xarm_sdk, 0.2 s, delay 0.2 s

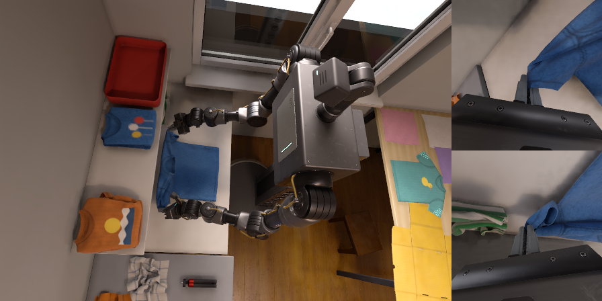R 580 -208 69, 67 6 -74, -32 92 -21, 4. L 580 239 74, 75 -3 -66, -57 -53 -63, 3. Base. Camera 443 387 1434, -12 -34 -93, -99 -4 14
right.set_servo_cartesian([580.5, -208.2, 69.2, -164.4, 39.6, -150.9])
right.set_gripper_position(33)
left.set_servo_cartesian([580.1, 239.0, 74.0, -136.4, -24.6, -68.6])
left.set_gripper_position(21)
base.move(0.0, 0.0, 0.0)

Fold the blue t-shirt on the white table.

right.set_servo_cartesian([600.0, -206.6, 31.3, -167.6, 34.9, -153.3])
right.set_gripper_position(47)
left.set_servo_cartesian([594.6, 241.1, 43.2, -140.0, -27.4, -63.2])
left.set_gripper_position(5)
base.move(0.2, 0.0, 0.0)
